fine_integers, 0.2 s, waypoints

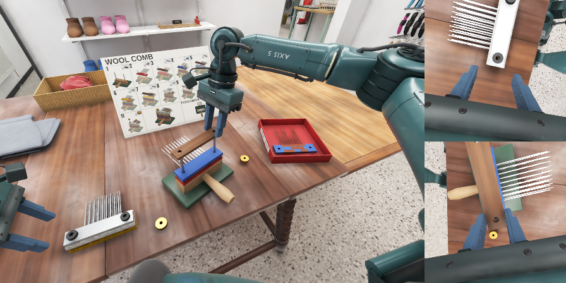R 506 -141 176, -9 18 -98, 89 45 0, 31. L 380 264 88, 4 -34 -94, -99 -12 0, 58. Base. Camera 110 -23 488, 73 -21 -65, -28 -96 0
50550,-14085,17634,-15532,-25301,-1577,3127,38035,26443,8836,21556,-19190,3778,5768,0,0,0

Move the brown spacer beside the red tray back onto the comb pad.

50566,-14085,17101,-15530,-25289,-1590,23,38032,26441,8832,21555,-19190,3776,5768,-13,9,0
